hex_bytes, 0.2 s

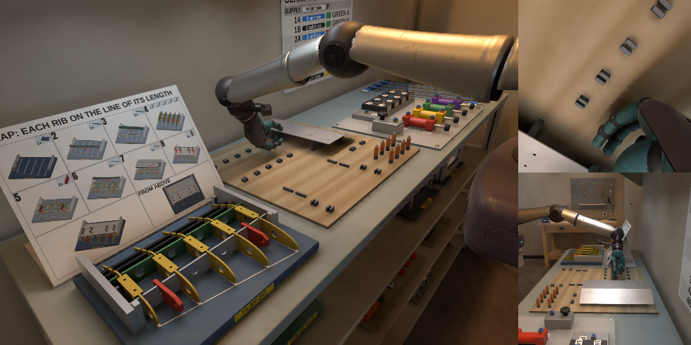R 35 377 984, 67 28 69, -22 96 -19, 18, tips 15 30 124, 24 63 125, 6 63 126, -10 40 66, -21 39 60. Base. Camera 444, -3 46 89, 100 7 0

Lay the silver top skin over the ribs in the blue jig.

7F081C86081C7EA7E4D03800800800800800800800800800800800800800800800800800800
